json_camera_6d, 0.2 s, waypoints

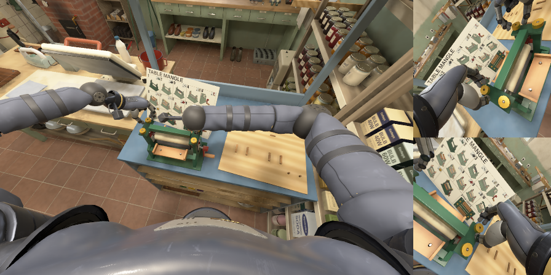R -41 -42 636, 1 52 85, 5 -85 52, 29, tips 14 24 124, 24 69 125, 6 69 125, -10 42 56, -22 41 51. L -268 -83 662, -1 53 85, -74 57 -36, 29, tips 15 -25 124, 24 -70 125, 6 -68 125, -10 -42 57, -22 -41 51. Base. Camera 747, 0 -52 -85
{"right": {"position": [-0.041, -0.042, 0.636], "rotation": [-0.999, -0.040, 0.031, 0.050, -0.852, 0.521], "gripper": 0.029, "thumb": [0.014, 0.024, 0.124], "index": [0.024, 0.069, 0.125], "middle": [0.006, 0.069, 0.125], "ring": [-0.010, 0.042, 0.056], "little": [-0.022, 0.041, 0.051]}, "left": {"position": [-0.268, -0.083, 0.662], "rotation": [0.670, 0.633, -0.387, -0.742, 0.567, -0.358], "gripper": 0.029, "thumb": [0.015, -0.025, 0.124], "index": [0.024, -0.070, 0.125], "middle": [0.006, -0.068, 0.125], "ring": [-0.010, -0.042, 0.057], "little": [-0.022, -0.041, 0.051]}, "base": [0.000, 0.000, 0.000]}

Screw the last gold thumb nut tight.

{"right": {"position": [-0.041, -0.042, 0.636], "rotation": [-0.978, 0.182, -0.105, -0.210, -0.834, 0.510], "gripper": 0.036, "thumb": [0.015, 0.021, 0.125], "index": [0.024, 0.072, 0.125], "middle": [0.006, 0.071, 0.125], "ring": [-0.010, 0.042, 0.061], "little": [-0.021, 0.039, 0.056]}, "left": {"position": [-0.267, -0.083, 0.662], "rotation": [0.835, 0.469, -0.288, -0.550, 0.707, -0.444], "gripper": 0.036, "thumb": [0.015, -0.021, 0.124], "index": [0.024, -0.073, 0.125], "middle": [0.006, -0.071, 0.125], "ring": [-0.010, -0.040, 0.064], "little": [-0.021, -0.040, 0.056]}, "base": [0.000, 0.000, 0.000]}
